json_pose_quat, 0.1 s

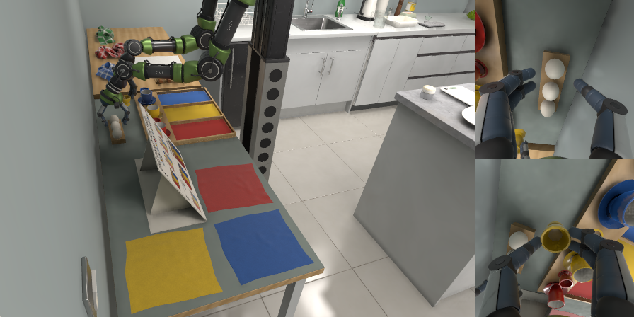R 547 -98 912, 0 0 -100, -83 -56 0, 39, tips 0 -28 145, 12 29 147, -12 28 146. L 597 103 898, 0 0 -100, 98 17 0, 59, tips 0 39 146, 12 -38 147, -12 -37 147. Base. Camera 505 1455 1685, -27 -76 -60, -96 28 8
{"right": {"position": [0.547, -0.098, 0.912], "rotation": [0.000, -0.883, 0.469, 0.001], "gripper": 0.039, "thumb": [0.000, -0.028, 0.145], "index": [0.012, 0.029, 0.147], "middle": [-0.012, 0.028, 0.146]}, "left": {"position": [0.597, 0.103, 0.898], "rotation": [0.001, -0.643, -0.766, -0.001], "gripper": 0.059, "thumb": [0.000, 0.039, 0.146], "index": [0.012, -0.038, 0.147], "middle": [-0.012, -0.037, 0.147]}, "base": [0.000, 0.000, 0.000]}

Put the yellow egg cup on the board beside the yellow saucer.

{"right": {"position": [0.494, -0.105, 0.915], "rotation": [-0.001, -0.881, 0.473, 0.002], "gripper": 0.024, "thumb": [0.000, -0.022, 0.144], "index": [0.012, 0.023, 0.145], "middle": [-0.012, 0.022, 0.146]}, "left": {"gripper": 0.060, "middle": [-0.012, -0.038, 0.147]}}
